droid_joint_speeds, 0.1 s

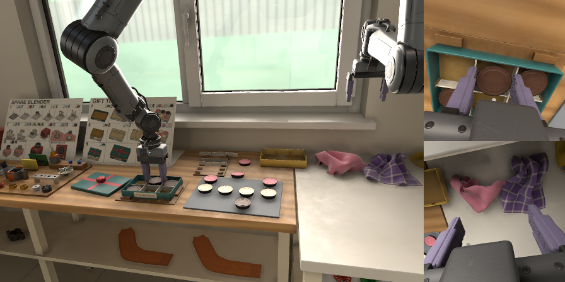R joints -17 1 0 123 8 -96 -8, 361 -262 274, 17 0 -98, 0 -100 0, 94. L joints -35 31 5 86 -40 -42 43, 152 436 36, 0 0 -100, 0 -100 0, 50. Torso joints 759. Base. Camera -700 4 488, 91 24 -33, 23 -97 -6

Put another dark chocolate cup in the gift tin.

[0.00, 0.00, 0.00, 0.00, 0.00, 0.00, 0.00, 0.00, 0.00, 0.00, 0.00, 0.00, 0.00, 0.00, 0.00, 0.31, 0.000, 0.000, 0.000, 0.00]
